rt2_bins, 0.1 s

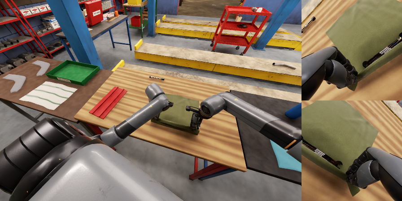R 504 -13 62, -41 -9 -91, 89 19 -42, 0, tips 16 39 124, 24 51 125, 6 49 125, -13 48 120. L 455 203 62, -41 -9 -91, -89 -20 42, 0, tips 16 -36 124, 24 -50 125, 6 -47 124, -14 -43 56. Base. Camera 116 40 652, 55 34 -76, 52 -85 0

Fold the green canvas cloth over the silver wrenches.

0 130 129 127 129 131 128 255 128 128 128 128 128 128 128 128 128 128 128 128 130 128 127 127 130 128 255 128 128 128 128 128 128 128 128 128 128 128 128 128 128 128
